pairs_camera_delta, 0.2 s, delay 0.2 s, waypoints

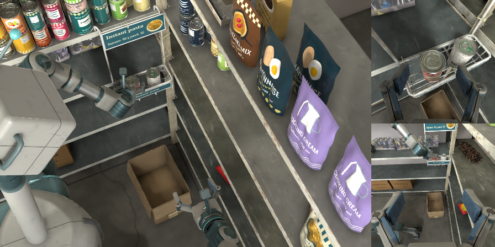R 20 185 1540, -36 -57 74, 92 -36 17, 96. L -209 -149 2041, 8 -41 91, 100 5 -7, 81. Base. Camera 2419, -3 -50 -86

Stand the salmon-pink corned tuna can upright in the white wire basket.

R: position x=+0 y=+0 z=+0 rotation rx=-0.1 ry=-0.2 rz=-0.5 | L: position x=-6 y=+25 z=-74 rotation rx=+0.2 ry=+0.1 rz=+0.9 grip=+15 | base forward=+0 left=+0 turn_left=+0.0
